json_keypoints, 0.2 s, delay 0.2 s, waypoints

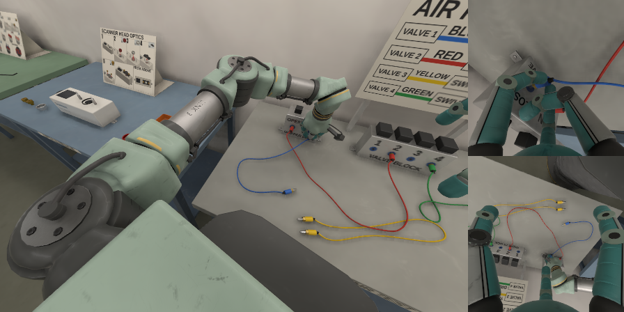R 362 -122 385, 0 0 -100, 0 100 0, 142, tips 0 -82 147, 71 41 147, -71 41 147. L 679 104 61, 32 6 -94, -93 -17 -33, 18, tips 0 -28 101, 12 0 141, -12 1 141. Base. Head 36 49. Camera 88 46 536, 52 39 -76, 59 -80 0
{"right": {"points": [362.6, -122.1, 505.2, 362.2, -202.9, 385.1, 362.6, -40.8, 385.3], "thumb": [0.0, -81.8, 146.7], "index": [70.7, 40.8, 146.7], "middle": [-70.7, 40.8, 146.7]}, "left": {"points": [640.0, 96.8, 174.0, 660.9, 100.9, 54.4, 696.5, 107.6, 66.9], "thumb": [0.0, -27.5, 100.5], "index": [12.1, 0.3, 141.2], "middle": [-11.7, 1.2, 141.2]}, "base": [0.0, 0.0, 0.000], "head": [0.637, 0.860]}

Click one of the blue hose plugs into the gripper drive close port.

{"right": {"points": [363.7, -121.4, 504.2, 363.3, -202.3, 384.1, 363.8, -40.2, 384.3], "index": [70.7, 40.7, 146.8], "middle": [-70.7, 40.7, 146.8]}, "left": {"points": [644.2, 98.5, 174.4, 672.8, 104.1, 57.4, 694.3, 108.1, 65.2], "thumb": [0.0, -28.0, 100.5], "index": [-4.9, 0.9, 132.1], "middle": [5.3, 1.2, 131.8]}, "base": [0.0, -0.1, 0.000]}
